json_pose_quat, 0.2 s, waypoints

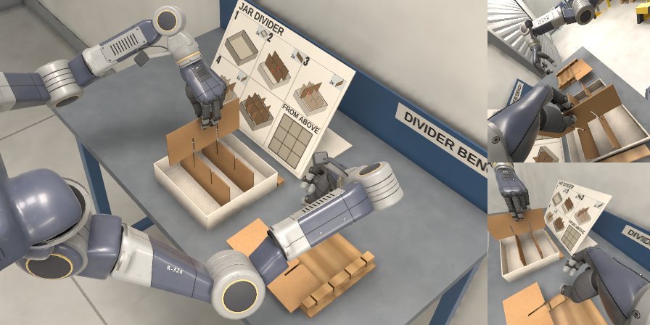R 579 -287 156, -32 41 -85, 80 60 -1, 23, tips 15 28 124, 24 66 126, 6 66 125, -10 40 66, -21 39 59. L 551 10 180, 0 -7 -100, 2 100 -7, 0, tips 16 -40 125, 24 -53 126, 7 -54 125, -10 -43 56, -22 -42 50. Base. Camera -67 -786 1074, 47 51 -72, 74 -68 0
{"right": {"position": [0.579, -0.287, 0.156], "rotation": [0.245, -0.429, -0.861, -0.118], "gripper": 0.023, "thumb": [0.015, 0.028, 0.124], "index": [0.024, 0.066, 0.126], "middle": [0.006, 0.066, 0.125], "ring": [-0.010, 0.040, 0.066], "little": [-0.021, 0.039, 0.059]}, "left": {"position": [0.551, 0.010, 0.180], "rotation": [0.001, 0.011, 0.999, -0.037], "gripper": 0.000, "thumb": [0.016, -0.040, 0.125], "index": [0.024, -0.053, 0.126], "middle": [0.007, -0.054, 0.125], "ring": [-0.010, -0.043, 0.056], "little": [-0.022, -0.042, 0.050]}, "base": [0.000, 0.000, 0.000]}

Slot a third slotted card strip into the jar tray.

{"right": {"position": [0.579, -0.286, 0.156], "little": [-0.021, 0.039, 0.060]}, "left": {"position": [0.550, 0.010, 0.176], "thumb": [0.017, -0.051, 0.121], "index": [0.023, -0.048, 0.124], "middle": [0.006, -0.050, 0.123], "ring": [-0.010, -0.042, 0.056], "little": [-0.021, -0.041, 0.051]}}
